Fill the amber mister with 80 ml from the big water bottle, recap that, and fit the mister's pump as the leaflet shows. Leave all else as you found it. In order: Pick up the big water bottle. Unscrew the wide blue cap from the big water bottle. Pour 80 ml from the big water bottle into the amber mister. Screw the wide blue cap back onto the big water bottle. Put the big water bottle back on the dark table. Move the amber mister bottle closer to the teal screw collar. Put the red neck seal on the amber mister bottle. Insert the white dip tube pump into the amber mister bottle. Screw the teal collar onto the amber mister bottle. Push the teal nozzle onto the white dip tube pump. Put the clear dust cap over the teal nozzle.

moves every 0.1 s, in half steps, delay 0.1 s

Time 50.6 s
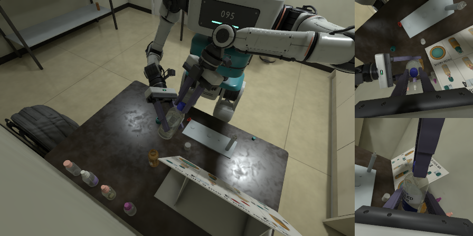C553 R503635335537531412426453452062e473637466 L507617347460588476561506421033e603547335

hold
R500498500 L500500500500500500500
hold
L500500500502494501500
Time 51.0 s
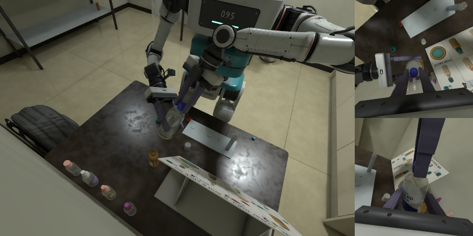C553 R503635335537531412426453452062e473637466 L507617347460588476561507421033e603547335

L500500500517460510500
L500498500534424520500
L500500500542406527500
L500500500544404526500
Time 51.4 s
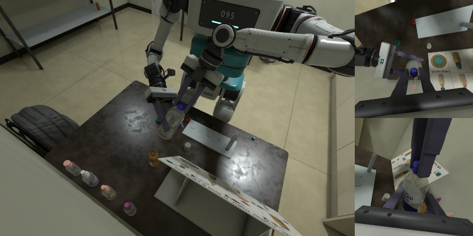C553 R503635335537531412426453452062e473637466 L506616347460588476584525453033e603549334

L500500500544404526500
L500500500544404526500
L500500502544404526500
L500500500542404527500e498518499
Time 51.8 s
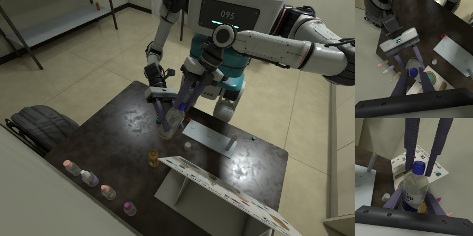C553 R503635335537531412426453452062e473637466 L506617347460589477584546530033e603555333

L500500500542404527500
L500500500544404526500
L500500500544404526500
L500500500544404526500
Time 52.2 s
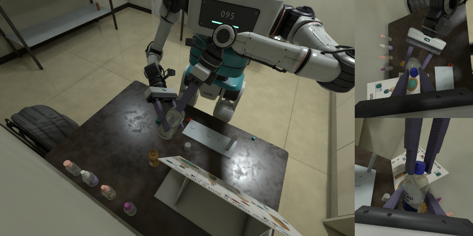C553 R503635335537531412426453452062e473637466 L507617347460589476529537588033e602560333

L500500502542404527500
L500500500542404527500
L500500500544404526500
L500500500544404526500
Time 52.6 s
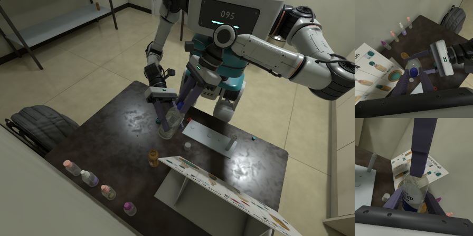C553 R503635335537531412426453452062e473637466 L507617347460588476456504590033e602566333

L500500500544404526500e493524504
Re509502502 L500500500539410523500
L500500500524444515500
L500502500510480506500
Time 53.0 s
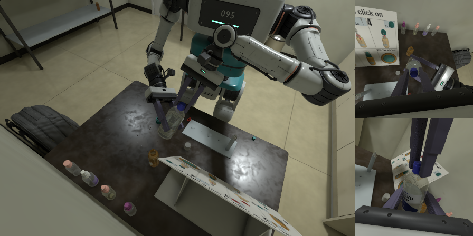C553 R503635335537531412426453452062e474637466 L507617347460589476413471540033e601572333

hold
L500500500498500500487
hold
hold
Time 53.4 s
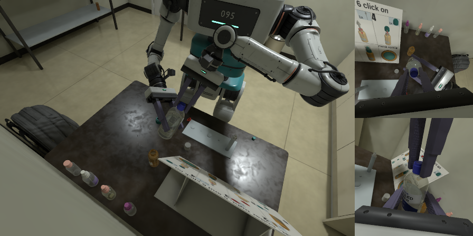C553 R503635335537531412426453452062e474638466 L506617347460588476412469536033e601574333

hold
hold
hold
L500500500498506499500
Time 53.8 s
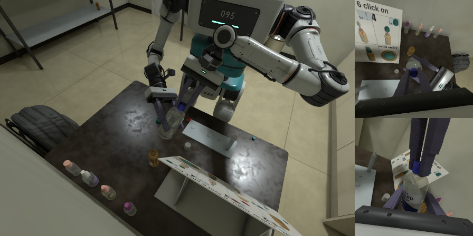C553 R503635335536531412426453453062e474638466 L506617347460588476412470536025e601574333

L500500500483540488500
L500500500466578478500
L500500502459594475500
L500500502456596474500
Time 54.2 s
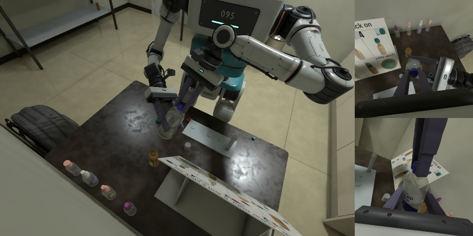C553 R503635335536531412426453453062e474638466 L506617347460588476431488571025e601571333

L500500502456596474500
L500500500458596473500
L500500500458596473500
L500500500456596474500
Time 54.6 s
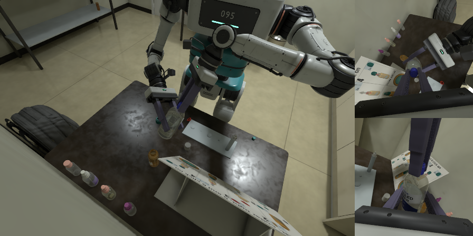C553 R503635335536531412426453453062e474638466 L506617347460588476497525597025e602564333

L500500502456596474500e504466501
L500500502458596473500
L500498500458598473500
L500498500456598474500
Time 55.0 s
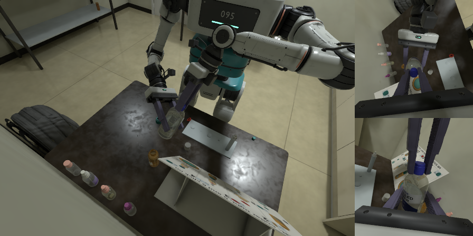C553 R503635335536531412426453453062e474638466 L506617347460588476565546561025e602558333

L500500500456596474500
L500500502458596473500
L500500502458596473500
L500500500456596474500
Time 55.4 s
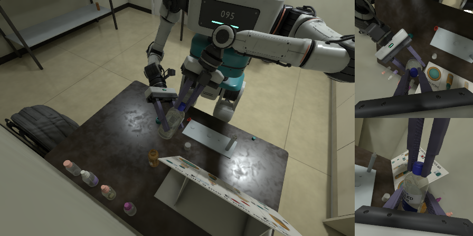C553 R503635335536531412426453453062e474638466 L506617347460588476592538486025e603553334

L500500500456596474500
L500500502458596473500e500472506
L500500502458598473500
L500500502456600472500
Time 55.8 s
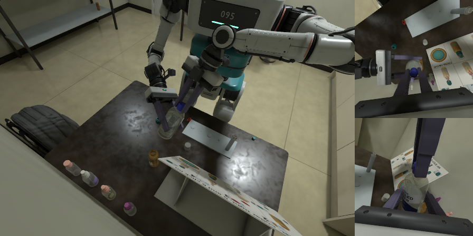C553 R503635335535531412425453454062e475638466 L506617347460588476561506421025e603548335

L500500502454600472500
R502500500502496500500 L500500500459594475500
L500500500473560484500
hold
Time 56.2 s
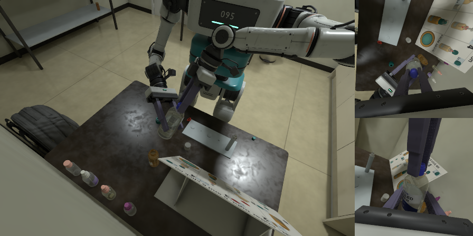C553 R502635335534530411424453455062e476638466 L506617347460588476498473404026e602544336

L500500502498508499500
R502500501
hold
hold
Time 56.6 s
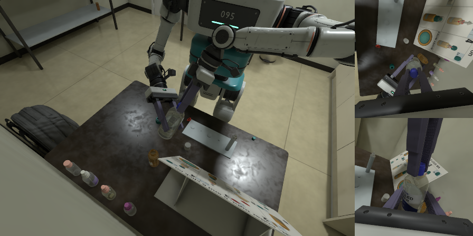C553 R502635335535530411424453454062e476638466 L506617347460588476493471405025e602543336

hold
hold
L499498502
hold
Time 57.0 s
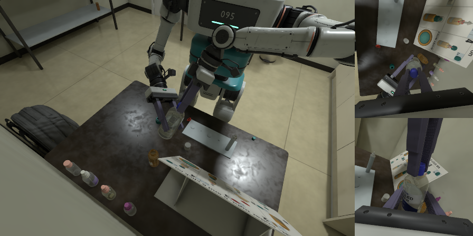C553 R503635335535530411424453454062e476638466 L506617347460588476493471405025e602543336

hold
hold
L500500502500504500515
L500500502500504500514
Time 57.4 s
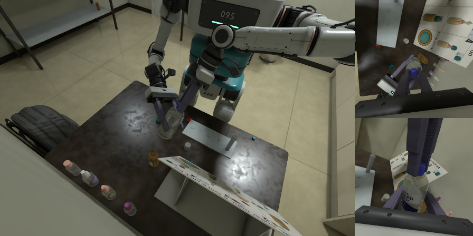C553 R502635335535530411424453454062e475638466 L506617347460588476494471405025e602543336

hold
hold
hold
hold
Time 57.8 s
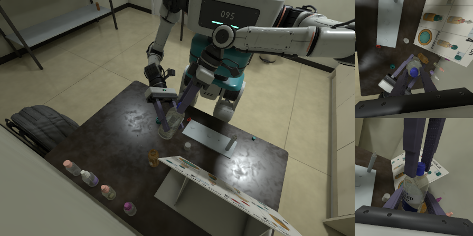C553 R503635335537531412425453452062e474638466 L506617347460588476492471405039e602543336

hold
hold
R483510496500502498500 L507484504
R461524491499506496500 L517468508
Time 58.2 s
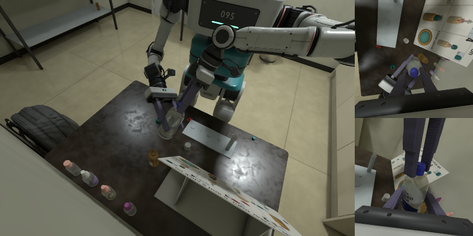C553 R502635335536531412425453453062e474638466 L507617347460588477492471405039e602543336

R425532488500512494500 L522460507502490501500
R393532486501518489500 L528464503508478506500
R375528486503522487500 L533472494516464513500
R367522486504524484500 L540482486520450515500e549496500
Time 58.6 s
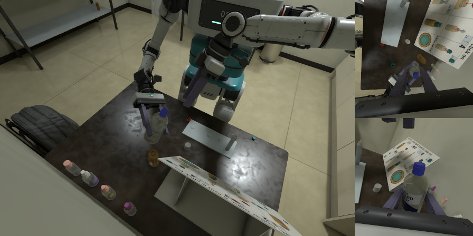C553 R484642332529529409418459461062e469636468 L512609348459588475504475403039e607540337

R363514487504526484500 L541488482523442519500e548500502
R361508490502530483500 L539492482526440520500e550506502
R362506491502530483500 L536494481528440520500
R362504491504530483500 L534496479526440520500
